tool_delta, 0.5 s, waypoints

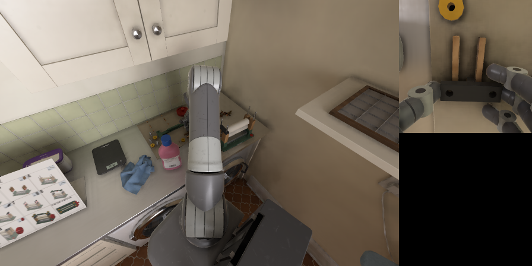R -41 822 736, 0 100 0, -58 0 82, 74, tips 0 -42 175, 30 35 176, 0 55 178, -30 35 177. Base. Head -49 49. Camera 861, 0 76 65, 100 0 0

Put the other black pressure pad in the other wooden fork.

R500501462500500500486t500502500i500505501m500483499r500505501 B500500500 E501500
